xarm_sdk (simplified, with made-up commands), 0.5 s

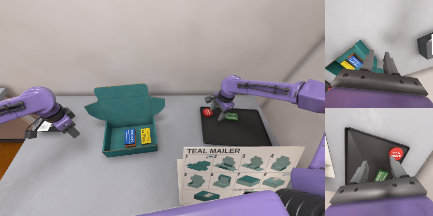R 515 -370 108, 0 1 -100, 97 24 0, 62. L 463 317 197, 0 0 -100, 73 69 0, 30. Base. Head -9 53. Camera 123 -12 740, 60 -9 -80, -16 -99 0
right.set_servo_cartesian([514.7, -369.9, 107.7, 179.9, -0.6, 103.8])
right.set_gripper_position(559)
left.set_servo_cartesian([463.3, 316.7, 196.6, 179.9, 0.0, 133.3])
left.set_gripper_position(269)
base.move(0.0, 0.0, 0.0)
head.move(-9.0, 52.9)

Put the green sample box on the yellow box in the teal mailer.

right.set_servo_cartesian([533.8, -499.2, 97.4, 180.3, 0.1, 72.8])
left.set_servo_cartesian([463.3, 316.8, 196.6, 179.9, 0.0, 133.3])
base.move(0.1, 0.0, 0.0)
